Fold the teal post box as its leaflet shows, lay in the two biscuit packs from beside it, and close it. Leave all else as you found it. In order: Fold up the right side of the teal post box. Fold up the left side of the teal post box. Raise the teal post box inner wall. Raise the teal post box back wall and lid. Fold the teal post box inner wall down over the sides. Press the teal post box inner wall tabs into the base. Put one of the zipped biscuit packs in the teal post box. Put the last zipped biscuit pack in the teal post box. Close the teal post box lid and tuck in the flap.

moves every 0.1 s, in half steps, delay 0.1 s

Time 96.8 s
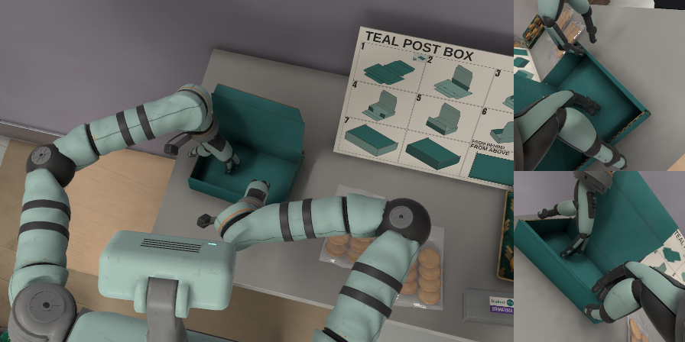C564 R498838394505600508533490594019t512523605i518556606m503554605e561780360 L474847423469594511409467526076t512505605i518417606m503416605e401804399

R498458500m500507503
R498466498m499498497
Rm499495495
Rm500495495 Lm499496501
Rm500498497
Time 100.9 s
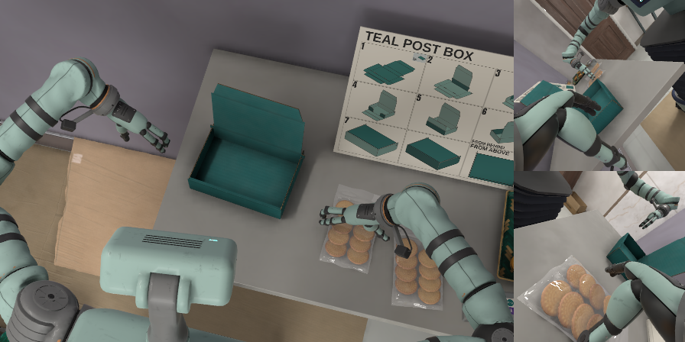C564 R548845382501600501405501530081t512472592i517606595m503607594e597793310 L440828425516599495407517533075t512505605i518417606m503417606e365805385

Ri500503497
Ri501503497
Ri501503497
Ri500503497
Ri500503497
Ri500503497
Ri500503497
Ri500502497
Ri500502497
Ri500502497
Ri500503497
Ri501503497
Ri501503497
Ri501503497
Ri500503497
Ri500503497
Ri500503497
Ri500503497
Ri500503497
Ri500503497
Ri500503497
Ri500502497
Ri500502497
Ri500502497
Ri500503497
Ri500503497
Ri501503497
Ri501503497
Ri501503497
Ri500503497
Ri500503497
Ri500503497
Ri500503497
Ri500503497
Ri500502497
Ri500502497
Ri500502497
Ri500503497
Ri500503497
Ri500503497
Ri500503497
Ri501503497
Ri501503497
Ri501503497
Ri500503497
Ri500503497
Ri500503497
Ri500503497
Ri500502497
Ri500502497
Ri500502497
Ri500503497
Ri500503497
Ri500503497
Ri500503497
Ri500503497
Ri501503497
Ri501503497
Ri501503497
Ri500503497
R500504498t500502502i500493503m500497502
R496522500t500507505i500476510m500491506
R492538501t500512507i500480509m500487508
R494528499t500510506m500488507
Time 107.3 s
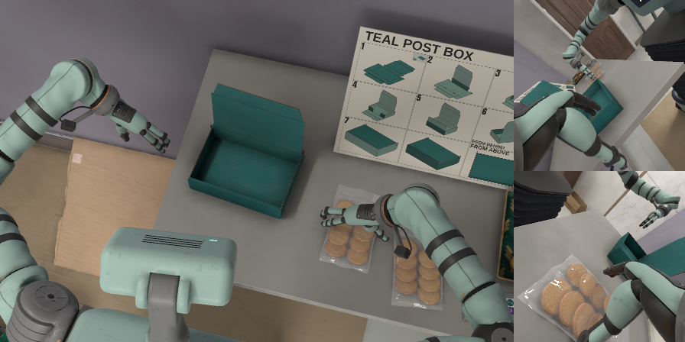C564 R548847382501600501405501530081t512474594i518596601m503604597e597794310 L440828425516599495407517533075t512505605i518417606m503417606e365805385

R498510498t500507504i500503499m500488505
Rt500504503i499504499m500489504
Rt500505503m500490502
Rt500506503m500493501
Rt500510503m500494501
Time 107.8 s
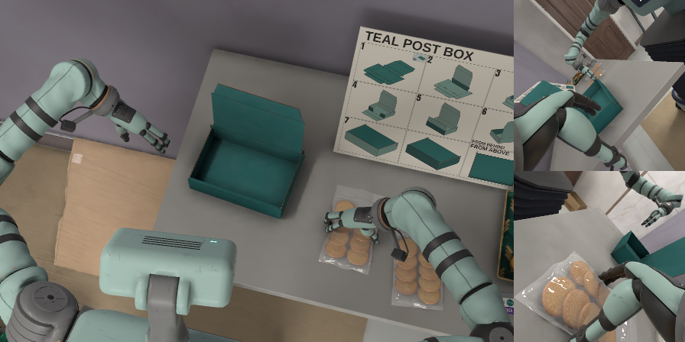C564 R547850382500600501405500530081t512486602i518587605m504587605e597796311 L440828425516599495407517533075t512505605i518417606m503417606e365806385

Rt500504502i500498501m499498501
Rt500507502i500494502m499496501
Rt501513503i500488502m499491500
Rt501515503i500489502
hold
